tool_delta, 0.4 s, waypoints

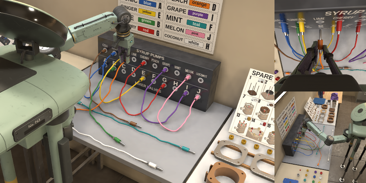R -27 723 1475, 8 97 21, 84 5 -55, 15. Base. Camera 923, 2 52 85, 100 -4 0

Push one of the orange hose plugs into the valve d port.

R494471582551500510485 B500500500
